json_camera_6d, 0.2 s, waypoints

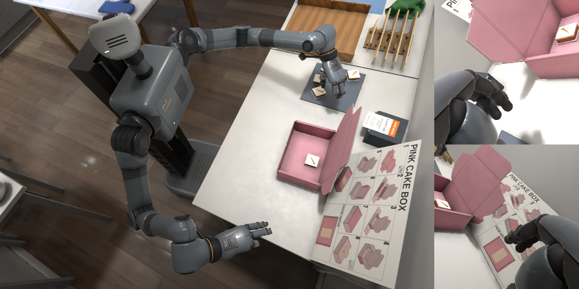R 98 277 728, 48 30 82, 83 -45 -33, 96, tips 16 -13 122, 29 106 124, 6 107 125, -13 40 67. L 467 -224 986, 24 48 84, -39 -75 54, 58, tips 17 -10 124, 27 -84 125, 6 -84 125, -13 -40 67. Base. Camera 1768, -17 -43 -89
{"right": {"position": [0.098, 0.277, 0.728], "rotation": [-0.271, -0.843, 0.465, 0.833, -0.448, -0.326], "gripper": 0.096, "thumb": [0.016, -0.013, 0.122], "index": [0.029, 0.106, 0.124], "middle": [0.006, 0.107, 0.125], "ring": [-0.013, 0.040, 0.067]}, "left": {"position": [0.467, -0.224, 0.986], "rotation": [-0.887, 0.461, -0.005, -0.391, -0.747, 0.537], "gripper": 0.058, "thumb": [0.017, -0.010, 0.124], "index": [0.027, -0.084, 0.125], "middle": [0.006, -0.084, 0.125], "ring": [-0.013, -0.040, 0.067]}, "base": [0.000, 0.000, 0.000]}

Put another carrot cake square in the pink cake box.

{"right": {"position": [0.098, 0.277, 0.728], "rotation": [-0.271, -0.843, 0.466, 0.833, -0.447, -0.326], "gripper": 0.096, "thumb": [0.016, -0.013, 0.122], "index": [0.029, 0.106, 0.124], "middle": [0.006, 0.107, 0.125], "ring": [-0.013, 0.040, 0.067]}, "left": {"position": [0.500, -0.263, 1.003], "rotation": [-0.714, 0.686, -0.140, -0.637, -0.553, 0.537], "gripper": 0.058, "thumb": [0.017, -0.009, 0.124], "index": [0.026, -0.084, 0.125], "middle": [0.006, -0.084, 0.125], "ring": [-0.013, -0.040, 0.066]}, "base": [0.000, 0.000, 0.000]}
